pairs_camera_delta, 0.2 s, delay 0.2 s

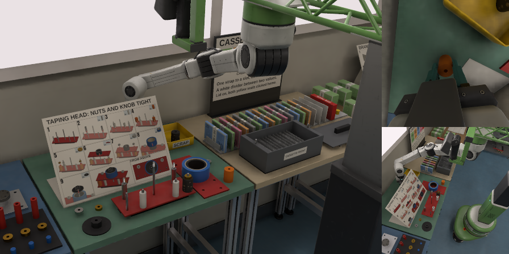R -225 50 1838, -3 89 46, 94 19 -29, 35. Base. Camera 931, 4 -89 -46

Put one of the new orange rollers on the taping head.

position x=+0 y=-11 z=-5 grip=-35 | base forward=+0 left=+0 turn_left=+0.0
